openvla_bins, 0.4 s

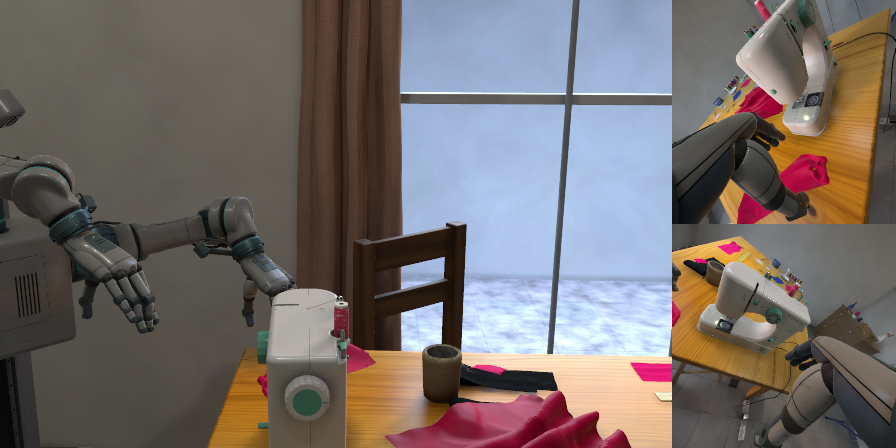R -325 138 1238, 0 96 26, 94 9 -34, 93, tips 15 -10 122, 21 103 119, 4 105 123, -13 105 119, -28 101 98. L -129 193 1556, 2 97 25, -76 -15 64, 78, tips 15 -1 122, 21 -94 122, 4 -94 123, -13 -95 120, -28 -94 102. Camera 1488, 0 -96 -26

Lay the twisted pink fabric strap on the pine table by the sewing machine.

128 128 128 128 128 128 255 128 128 128 128 128 128 128 128 128 128 128 128 128 128 128 112 77 139 130 114 125 249 128 132 128 128 125 127 128 124 128 128 124 128 128 126 127
